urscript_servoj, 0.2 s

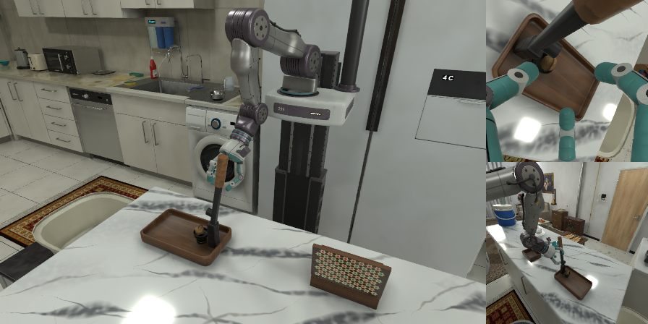R joints 14 62 134 -60 64, 450 -96 201, 67 -17 -73, 10 -95 31, 53, tips 0 -33 123, 28 16 123, -28 16 123. Torso joints 928. Camera 1070 287 626, -80 -39 -45, -44 90 0
servoj([0.2439, 1.0898, 2.3374, -1.0454, 1.1083])
rq_move(143)
set_thumb([0.000, -0.033, 0.123])
set_index([0.028, 0.016, 0.123])
set_middle([-0.028, 0.016, 0.123])
set_torso([0.928])

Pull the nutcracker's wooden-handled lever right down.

servoj([0.1810, 0.9724, 2.3539, -1.0136, 1.2663])
rq_move(136)
set_thumb([0.000, -0.035, 0.123])
set_index([0.029, 0.017, 0.123])
set_middle([-0.029, 0.017, 0.123])
